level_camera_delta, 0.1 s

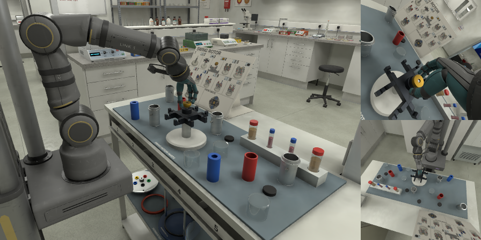R 22 301 805, 1 100 -1, 61 0 79, 41, tips 13 13 104, 18 67 105, 4 66 105. Base. Camera 462, 0 42 91, 100 -1 0

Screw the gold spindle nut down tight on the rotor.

R501500500500435500501t500501500i500500500m500500500
